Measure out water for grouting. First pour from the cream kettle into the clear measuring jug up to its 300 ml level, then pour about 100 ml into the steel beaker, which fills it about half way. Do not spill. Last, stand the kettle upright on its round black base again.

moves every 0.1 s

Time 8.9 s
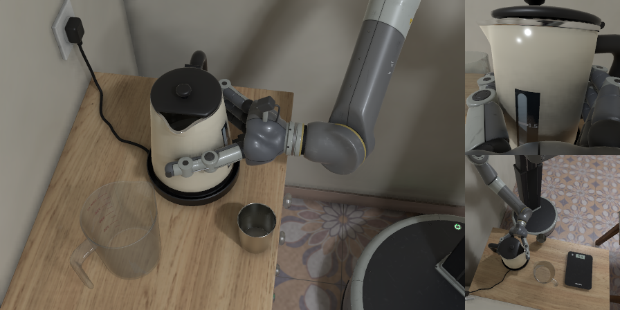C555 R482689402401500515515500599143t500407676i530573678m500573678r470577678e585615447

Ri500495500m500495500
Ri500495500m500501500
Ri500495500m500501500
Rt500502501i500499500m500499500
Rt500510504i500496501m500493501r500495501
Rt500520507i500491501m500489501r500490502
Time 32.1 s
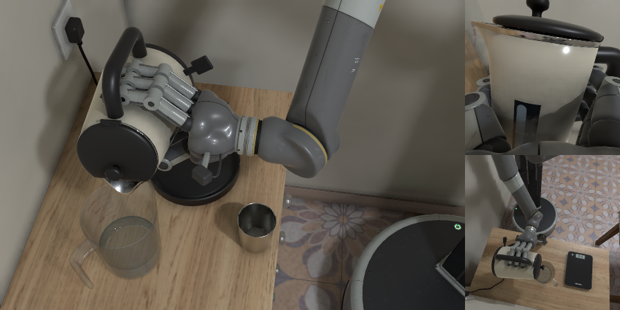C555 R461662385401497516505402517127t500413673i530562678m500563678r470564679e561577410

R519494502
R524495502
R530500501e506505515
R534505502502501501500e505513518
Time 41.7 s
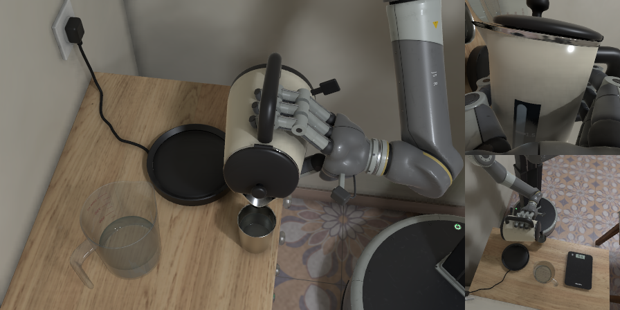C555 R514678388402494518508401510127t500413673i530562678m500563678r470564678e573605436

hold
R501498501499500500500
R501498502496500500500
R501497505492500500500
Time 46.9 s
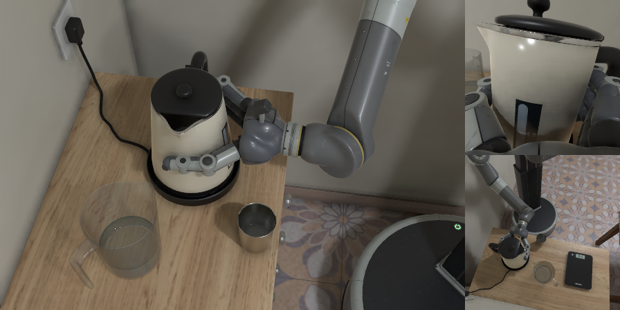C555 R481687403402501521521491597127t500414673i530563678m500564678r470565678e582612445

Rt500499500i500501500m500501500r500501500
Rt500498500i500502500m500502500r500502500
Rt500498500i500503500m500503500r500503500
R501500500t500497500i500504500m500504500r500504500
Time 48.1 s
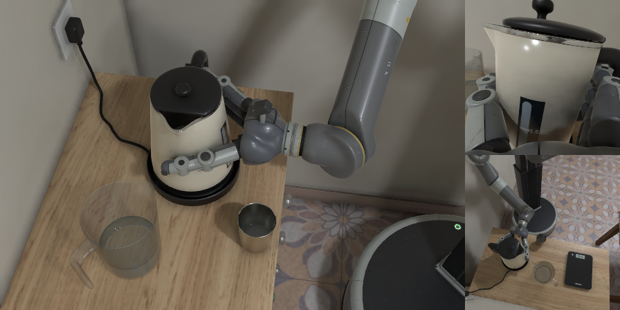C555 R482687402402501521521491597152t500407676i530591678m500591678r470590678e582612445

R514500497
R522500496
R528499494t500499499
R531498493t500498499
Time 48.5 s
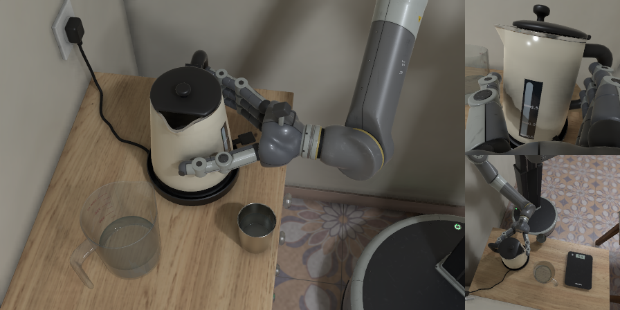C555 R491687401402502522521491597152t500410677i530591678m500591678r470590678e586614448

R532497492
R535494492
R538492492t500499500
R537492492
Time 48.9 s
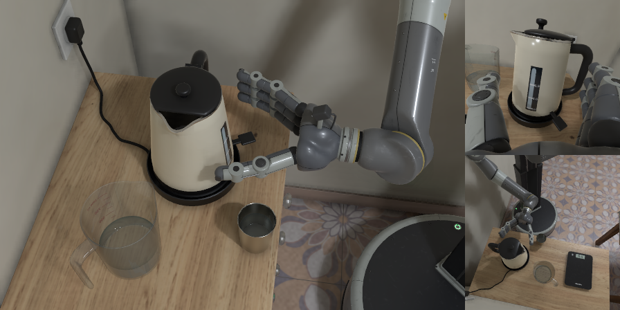C555 R507685397402502521521491597152t500408676i530591678m500591678r470590678e593617453

R532492493
R523494495e509502506
R515497496
hold
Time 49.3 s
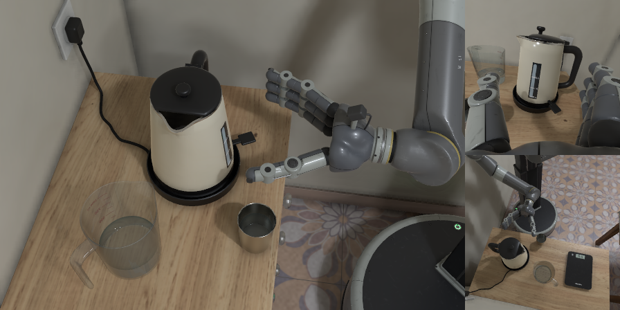C555 R518682395402502521521491597152t500407676i530591678m500591678r470590678e598619456

R501499499
R500499500
hold
hold
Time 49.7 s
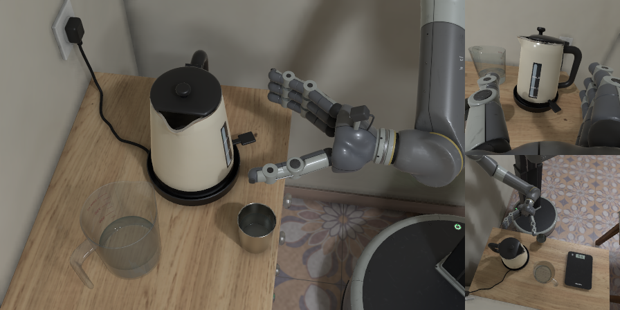C555 R518682395402501521521491597152t500407676i530591678m500591678r470590678e598619456

hold
R499501500
hold
hold
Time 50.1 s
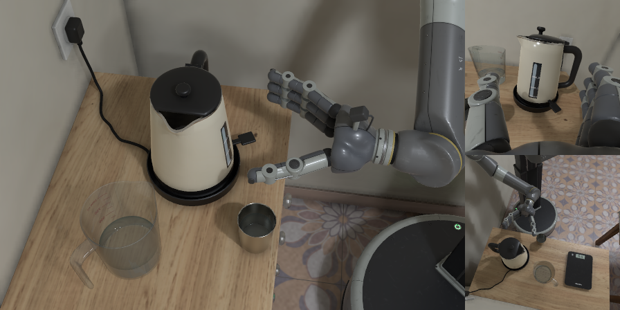C555 R518682395402501521521491597152t500407676i530591678m500591678r470590678e598619456

R500500500
hold
hold
hold
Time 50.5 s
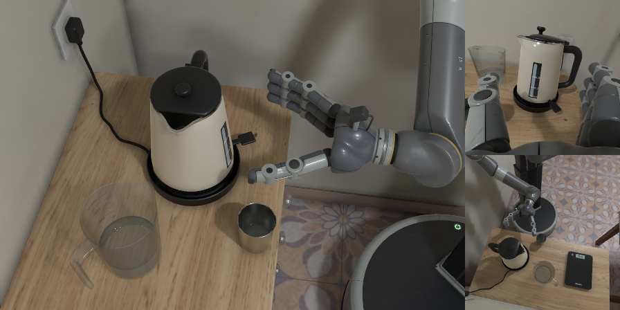C555 R518682395402501521521491597152t500407676i530591678m500591678r470590678e598619456

hold
hold
hold
hold
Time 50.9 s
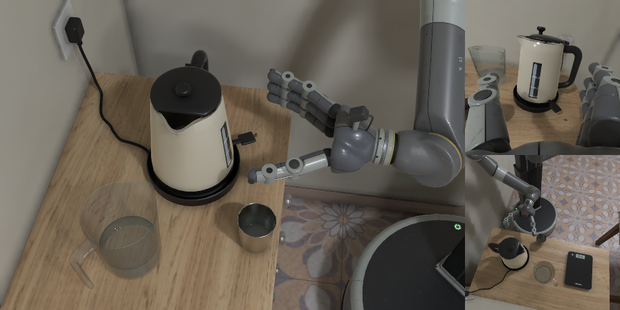C555 R518682395402501521521491597152t500407676i530591678m500591678r470590678e598619456

hold
hold
hold
hold
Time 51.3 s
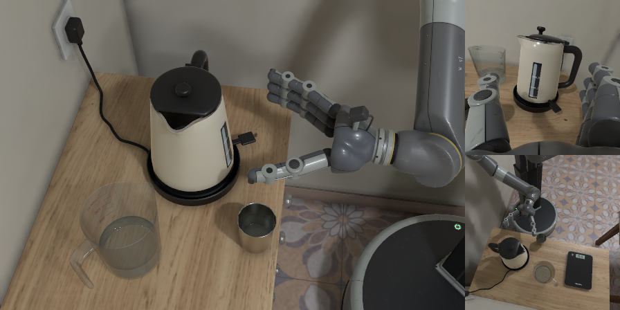C555 R518682395402501521521491597152t500407676i530591678m500591678r470590678e598619456

hold
hold
hold
hold
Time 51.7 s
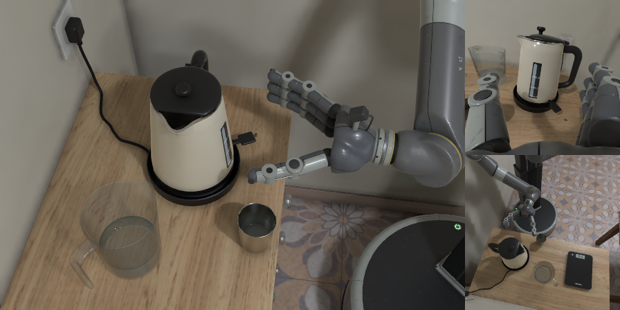C555 R518682395402501521521491597152t500407676i530591678m500591678r470590678e598619456

done
